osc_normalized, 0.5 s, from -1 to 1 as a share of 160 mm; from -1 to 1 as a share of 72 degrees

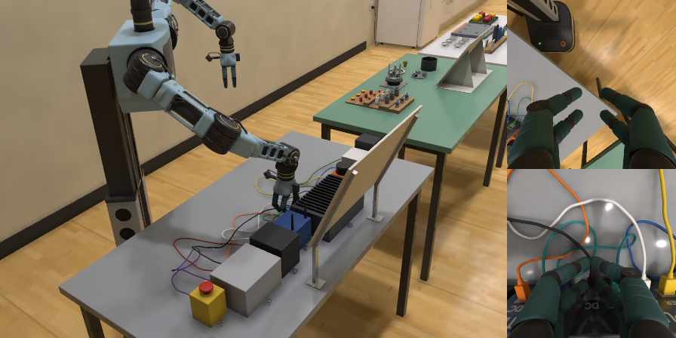R 466 -159 50, -4 3 -100, 67 74 0, 0, tips 18 -9 131, 19 6 131, -19 11 130, -19 -11 130. L 298 421 319, 0 0 -100, -1 100 0, 25, tips 18 20 131, 19 -21 131, -19 -20 131, -19 21 131. Base. Camera 343 -1633 1051, 1 87 -49, 100 -5 -6

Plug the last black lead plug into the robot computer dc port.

[-0.037, 0.034, -0.005, 0.000, 0.000, 0.000, 1.00, 0.000, 0.000, 0.000, 0.000, 0.000, 0.000, 0.000, 0.000, 0.000, 0.000, 0.000, 0.000, 0.007, -0.005, 0.000, 0.000, 0.000, 0.000, 0.55, 0.000, 0.000, 0.000, 0.000, 0.000, 0.000, 0.000, 0.000, 0.000, 0.000, 0.000, 0.000, 0.000, 0.000, 0.000]
